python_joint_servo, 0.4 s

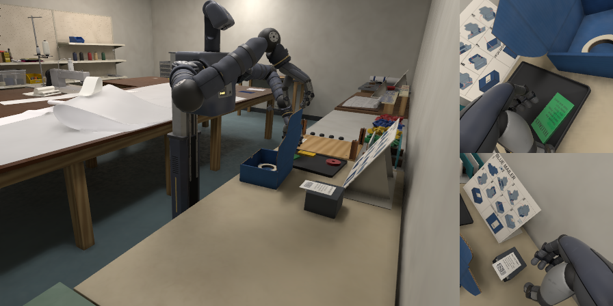R joints 80 52 -50 113 77 -90 29, 520 -201 1176, 0 0 -100, 91 42 0, 31, tips 15 24 124, 21 70 125, 4 70 126, -13 71 121, -28 72 109. L joints 39 87 -74 134 41 -35 35, 362 272 884, -2 1 -100, -85 53 2, 75, tips 15 -2 124, 21 -91 125, 4 -91 125, -12 -92 122, -27 -89 109. Torso joints 732. Base. Camera 828 -1177 1347, -46 82 -34, 86 50 3
right.servo_j([1.393, 0.915, -0.880, 1.965, 1.335, -1.565, 0.511])
right.gripper.move(0.031)
right.move_thumb(0.015, 0.024, 0.124)
right.move_index(0.021, 0.070, 0.125)
right.move_middle(0.004, 0.070, 0.126)
right.move_ring(-0.013, 0.071, 0.121)
right.move_little(-0.028, 0.072, 0.109)
left.servo_j([0.681, 1.514, -1.291, 2.345, 0.719, -0.618, 0.608])
left.gripper.move(0.075)
left.move_thumb(0.015, -0.002, 0.124)
left.move_index(0.021, -0.091, 0.125)
left.move_middle(0.004, -0.091, 0.125)
left.move_ring(-0.012, -0.092, 0.122)
left.move_little(-0.027, -0.089, 0.109)
torso.move(0.732)
base.move(0.000, 0.000, 0.000)

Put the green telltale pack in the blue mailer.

right.servo_j([1.392, 0.914, -0.881, 1.964, 1.335, -1.564, 0.510])
right.move_ring(-0.012, 0.071, 0.121)
left.servo_j([0.649, 1.410, -1.262, 2.330, 0.477, -0.812, 1.010])
left.gripper.move(0.074)
left.move_little(-0.028, -0.093, 0.107)
base.move(0.000, 0.000, -0.001)
